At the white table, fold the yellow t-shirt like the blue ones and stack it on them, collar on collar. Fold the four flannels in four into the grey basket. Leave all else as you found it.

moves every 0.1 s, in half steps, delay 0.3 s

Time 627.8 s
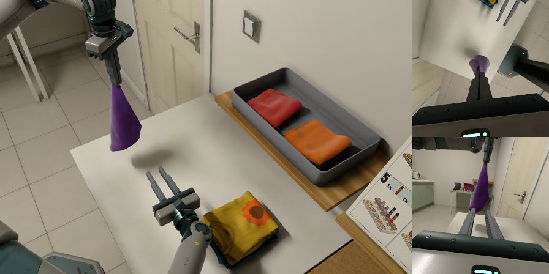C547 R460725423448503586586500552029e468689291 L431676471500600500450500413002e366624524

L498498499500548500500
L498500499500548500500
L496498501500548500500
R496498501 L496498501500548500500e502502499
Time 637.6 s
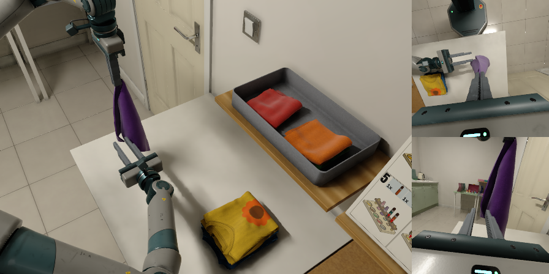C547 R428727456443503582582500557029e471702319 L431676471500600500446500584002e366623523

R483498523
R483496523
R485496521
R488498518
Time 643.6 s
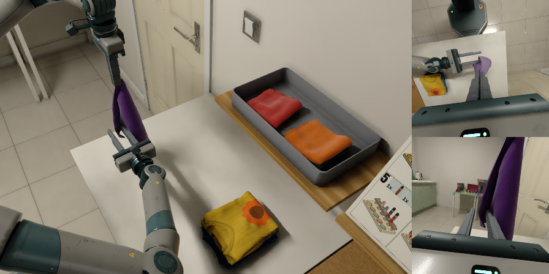C547 R421725469443503582582501557033e471704331 L431676471500600500446500584002e366623523

hold
hold
R498498499500498500491
hold
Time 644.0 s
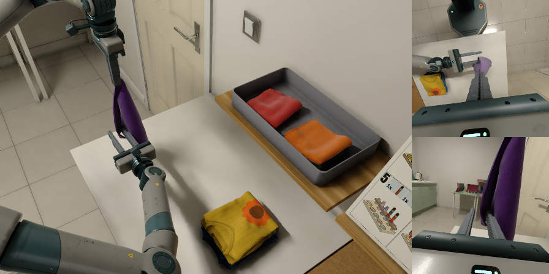C547 R421727469443503582582501557033e470705332 L431676471500600500446500584002e366623523

hold
hold
hold
R499498498500502500490
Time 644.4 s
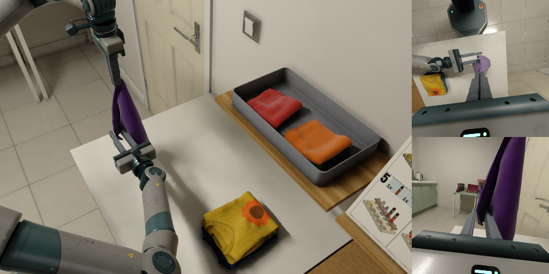C547 R421727469442503582582501558024e470705332 L431676471500600500446500584002e366623523

hold
hold
hold
hold
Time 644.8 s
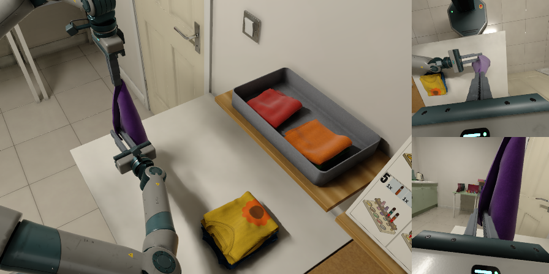C547 R421727469443503582582501557014e470705332 L431676471500600500446500584002e366623523

hold
hold
hold
hold
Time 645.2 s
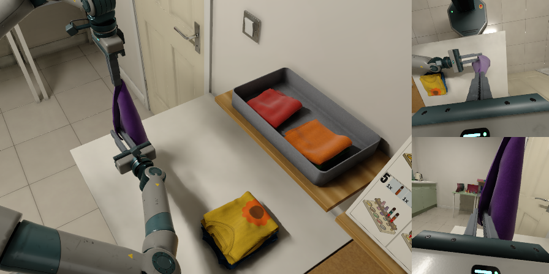C547 R421727469443503582582501557014e470705332 L431676471500600500446500584002e366623523

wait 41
R498498499499500498493
hold
hold
R498500499
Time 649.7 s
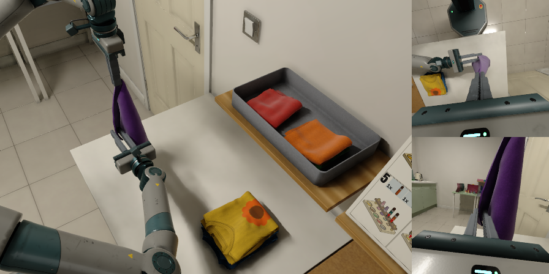C547 R421727469443503582582501557005e470705332 L431676471500600500446500584002e366623523

hold
R498500499502498499495
R498498499
hold
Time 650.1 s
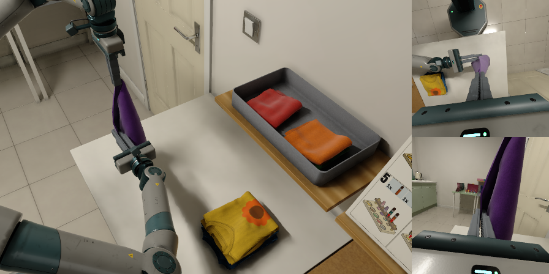C547 R421727469443504582582500557005e470705332 L431676471500600500446500584002e366623523

R498498501500500500500
hold
hold
hold
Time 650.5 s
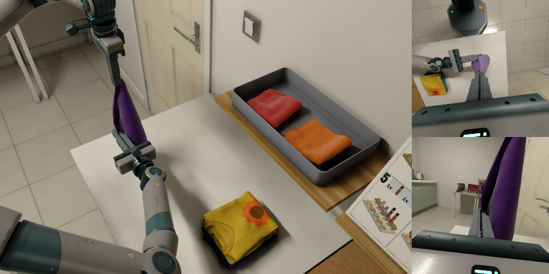C547 R421727469442503582582500558003e470705332 L431676471500600500446500584002e366623523

hold
hold
hold
hold
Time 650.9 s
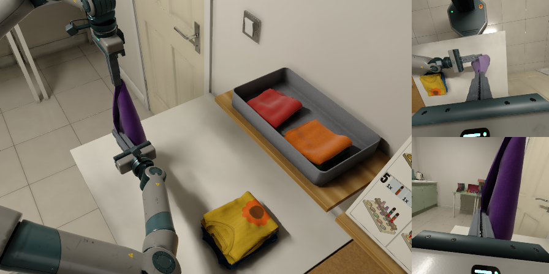C547 R421727469442503582582500558003e470705332 L431676471500600500446500584002e366623523

R500498494495500497500 L496498499498496501500
R503498489492500494500 L496498499496490501500
R506498484487500491500 L494500500494486502500
R506498482487500491500 L494500500492484500500
R507498481485500490500 L494502502490482501500
R506500478482500488500 L492502502490480501500
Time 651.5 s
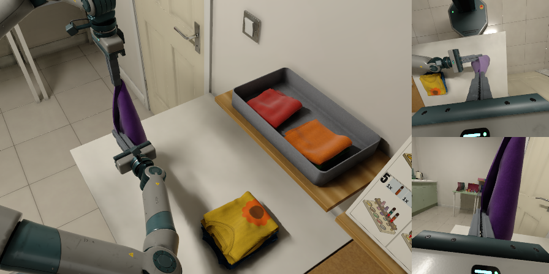C547 R422727468443507582582500558003e472701331 L431676471499600498442501581002e366623524

R510498477482500486500 L492502502488478503500
R510498475480500487500 L490502501488478503500
R511498472479500485500 L488504503488476501500
R513496472477500485500 L488504503488474501500
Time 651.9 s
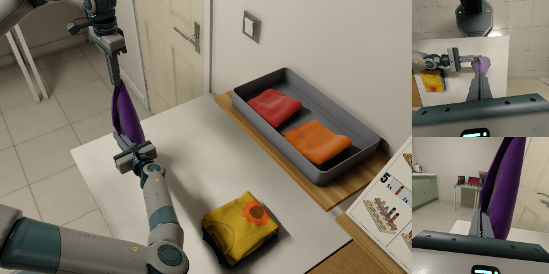C547 R423727465444518581582500557003e478690331 L430677471499600492433505574002e363625526

R514496469477500483500 L487506506486472502500
R516494467475500484500 L487506506484472502500
R517494464474500482500 L486508508484472502500
R517492464474500482500 L485510506485470504500
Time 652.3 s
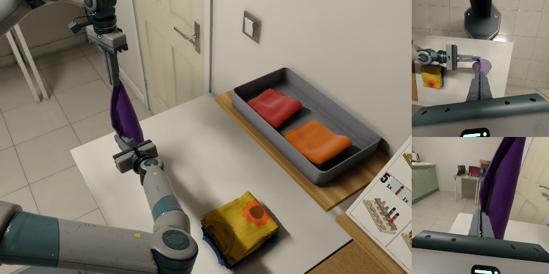C547 R425727461446530578582501557003e483673332 L429678472499599486425508565002e360627528

R519490462474500482500 L483512507485470504500
R520488459472500481500 L481514507485468504500
R522486459472500481500 L482516509484468502500
R522484459470500481500 L480520510484468502500
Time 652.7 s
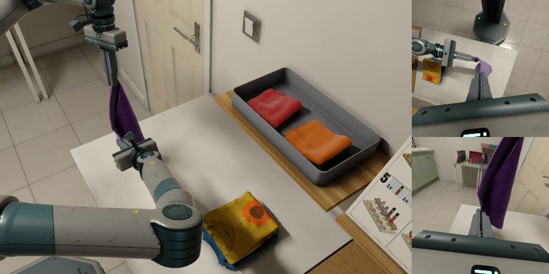C547 R428726455450546573583501556003e485652335 L427679473500597478415512551002e354631531

R522482459470500481500 L480522510484466502500
R523480461470500479500 L481524507482466503500
R523478461470500479500 L481526505482466503500e455526516
R521476461470500479500 L483528505482468503500
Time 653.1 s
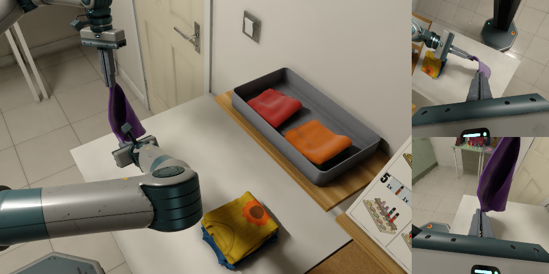C547 R432724448456563564583501556003e483628342 L424683475504595468406514531002e347635535

R521474463472500481500e441384551 L482528503485468504500
R520472466472500481500e446406539 L484530500485466504500
R518474468472500481500e454424529 L487528497485466504500
R518474468472502481500e455436527 L489530497484466502500
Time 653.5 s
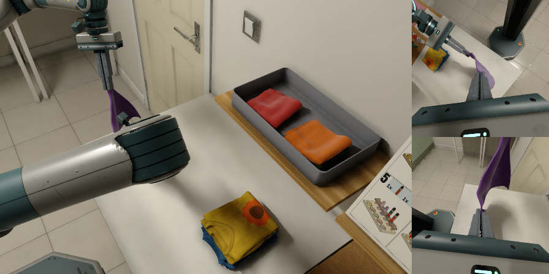C547 R436720442464578552583501556003e474605350 L421688476509591460402515511002e339640538

R517474471472502481500e456442528 L490528494484468502500
R517474473472502481500e454446531 L488528495484470502500
R514476475474500482500e455450535 L490526492484470502500
R513476478474500482500e456456537 L492526492484472502500
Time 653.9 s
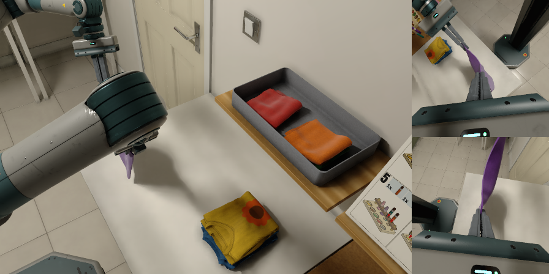C547 R439716437473588539583501555003e466592355 L419693476515588454401513491002e331644540

R511478480477500483500e458460536 L495524491486472502500
R509480481477502483500e458466536 L495522489486474504500
R507482481477502485500e466476534 L497520488488474503500
R507484481479500485500e474484528 L497518488488474503500
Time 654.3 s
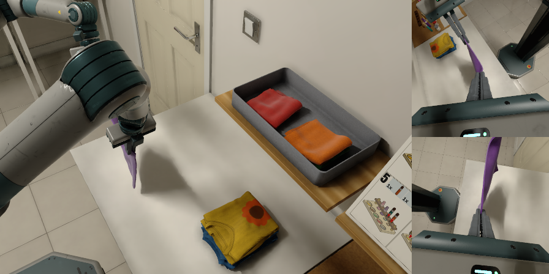C547 R442713434482595527584501555003e458584360 L418697475521584450404510476002e324648541

R508484483480500487500e481490524 L497516488488476501500
R508486485482500486500e483492523 L497514490488478501500
R505488486482502488500e484496525 L497514490490480501500
R505488488484500488500e486496525 L497512490490480503500
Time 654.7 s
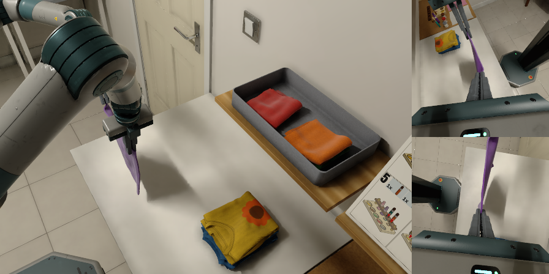C547 R443709431491599513584500555003e452579365 L417701474528580448409505459002e320651541

R503490489485500490500e489500522 L497510490492482502500
R503490489487500491500e494502518 L497508490492484502500
Re497504513
hold
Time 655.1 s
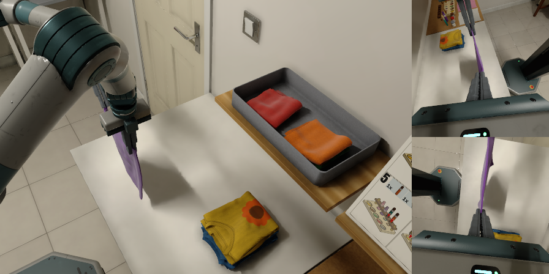C547 R444708429498600504584500554003e450578368 L417704473533577446414502449002e316653542

hold
R501498496
hold
hold
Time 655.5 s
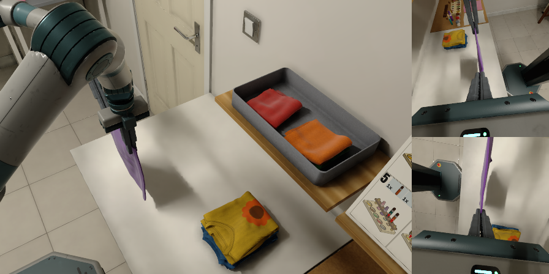C547 R444707429500600500584500554003e449578369 L417704472535576446416500446002e315653542

hold
hold
hold
hold
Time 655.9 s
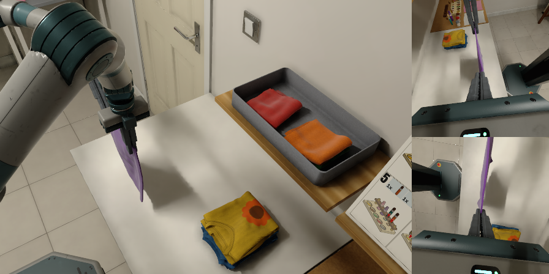C547 R445707429500600500584500554003e449578369 L417704472535576446416500446002e315653542

hold
hold
hold
R499510496e516518504 L501510498
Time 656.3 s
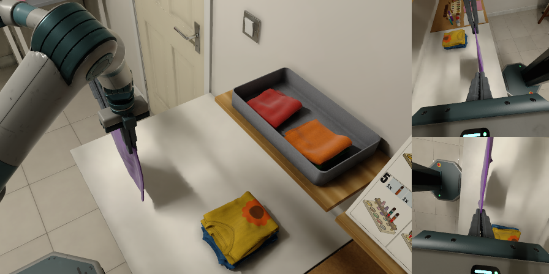C547 R445707429500600500584500554003e449578369 L417704472535576446416500446002e315653542

R501524498e528532505 L501522498
R503536497498500499500e541546506 L503534497
R506542500e545554506 L506538498
R507542502e545556505 L509540502502500501500
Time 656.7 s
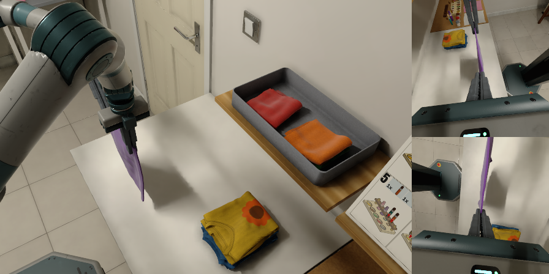C547 R444708429500600500584500554003e451580369 L417705472535576446416500446002e315654542

R509542504e546560502 L511540503
R517542508e548564502 L517540510
R526542512e551570499 L527538516
R536542519e553576496 L537538523500498500500
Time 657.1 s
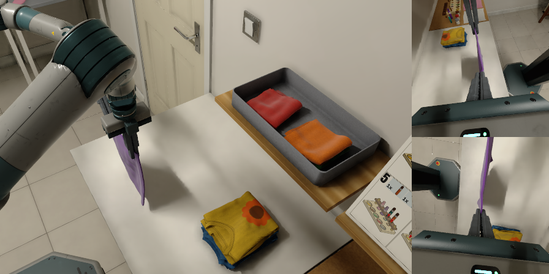C547 R446715429500600499584500554003e458588370 L418712472535577446416500446002e317657541

R544542525e551582497 L545538527
R547542529e548586495 L545540529
R547542529e545588496 L545542529
R547542529e541588497 L545542527
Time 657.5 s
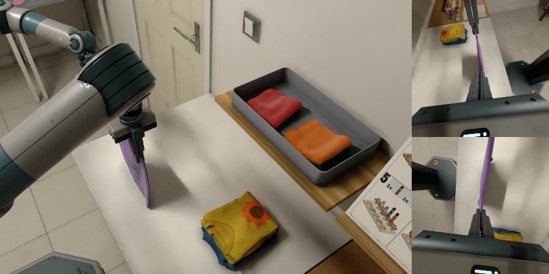C547 R450722432500600499584501554003e466600370 L423719475535577446416500446002e321660541

R547544529e535588501 L545542529
R549546528e530588504 L545542529
R549546528e527588501 L548544531
R549546528e519578507 L548544531
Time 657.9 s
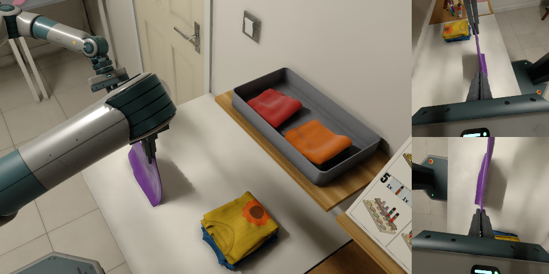C547 R459730438500600499584501554003e473614369 L432727481535577446416500446002e327664540

R549544528 L547544529
R547546529501500498500 L545542529
R545544527 L543542530
R544544525503500495500 L541542528503498497500
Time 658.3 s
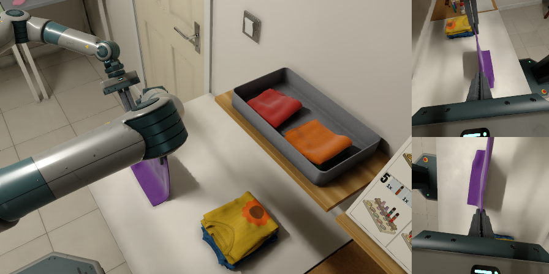C547 R467738443500600499584501554003e476628370 L440735486535577446416500446002e334668538

R544542525 L540542526
R542540524503500495500 L540540525505498497500
R540538525503500495500 L537538523503500497500
R537536523 L535536522503500497500
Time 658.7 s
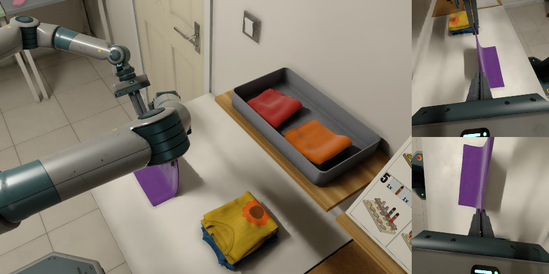C547 R474745448501600499584500554003e476635374 L446741491535576446416500446002e340673536

R534534520503500495500 L532534520503500497500
R532532518 L530532519
R529528515503500497500 L527528517503498497500
R526526514503500497500 L523526515
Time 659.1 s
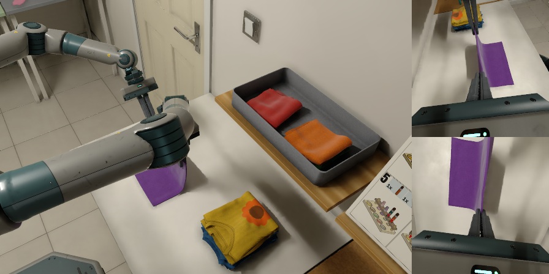C547 R481752452502600500584498554003e476642378 L453748495536577447416502446002e345677533

R523522510 L520522513503498497500
R514514507
R507506502
L500500500
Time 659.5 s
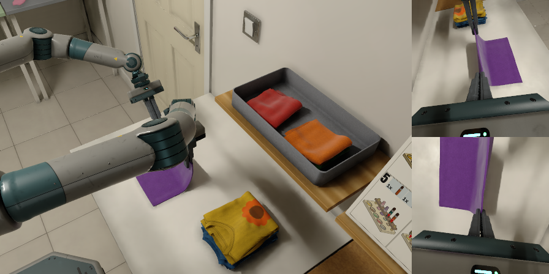C547 R486757455504600502584496554003e475647380 L457753498538577448416504446002e349680531

hold
hold
hold
R494496493503500495500 L492494494503500497500
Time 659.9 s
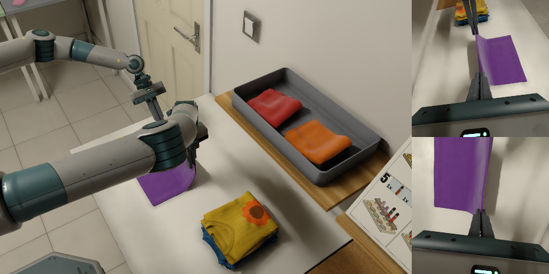C547 R487758456504600502584495554003e475648380 L459755499538577449416505445002e350681530

R487492489506500490500e507492486 L485490490506500492500
R477488483507500488500e511488472 L477488483507500488500
R473486483509500487500 L472488481508500485500
R471488479510500485500 L468490480510500485500
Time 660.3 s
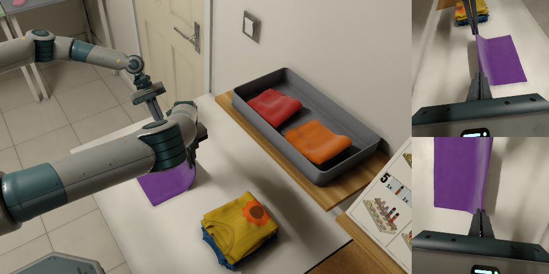C547 R486758456506600503584493555003e475647380 L458754498539577449416507446002e348681531

R470492479510500485500e510488477 L467492478512500482500e453490517
R467494476512500482500e513500470 L465494476512500482500
R465496476512500482500 L462496473513500480500
R462498475513500480500 L459500472513500480500
